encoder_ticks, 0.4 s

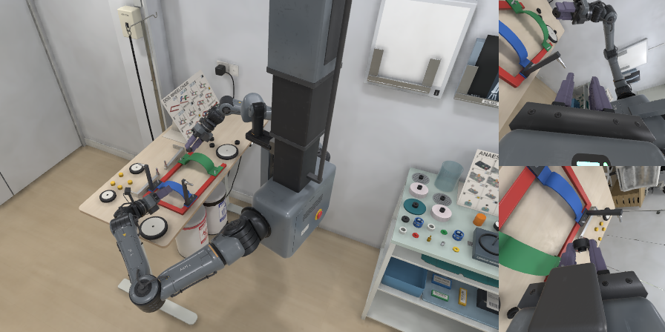R joints 92 39 -83 76 -55 21 -20, 668 -116 1086, 29 68 -68, 27 62 74, 28. L joints 54 70 -51 104 -33 54 -65, 486 196 1135, 2 -99 -11, -62 -10 78, 31. Torso joints 387. Base. Camera -469 832 2228, 47 -59 -66, -78 -62 -1
3096,2490,1100,2915,1425,2285,1815,28,2661,2844,1467,3234,1668,2662,1304,31,387,0,0,2048

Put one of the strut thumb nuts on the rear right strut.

3053,2449,1187,2961,1415,2397,1985,1,2779,2711,1442,3289,1585,2305,1371,44,387,0,0,2048
